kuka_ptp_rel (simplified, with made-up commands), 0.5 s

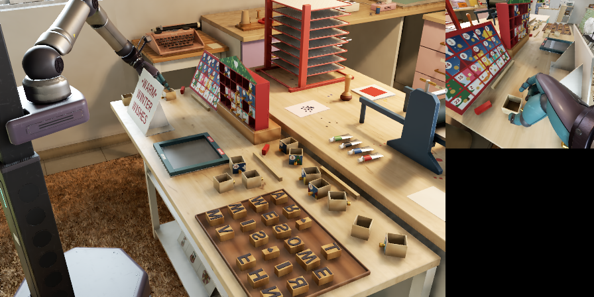R joints -39 71 -3 62 132 -69 -3, 634 220 67, 55 -11 -83, -20 -98 0, 38, tips 15 11 125, 15 83 126, 6 43 74, -10 40 66, -21 39 60. Torso joints 747. Base. Camera -401 -1379 788, 57 67 -49, 75 -66 -3

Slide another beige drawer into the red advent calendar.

PTP_REL {A1 0.22, A2 3.78, A3 0.19, A4 -2.15, A5 -0.56, A6 1.02, A7 2.09}
GRIP(37.7)
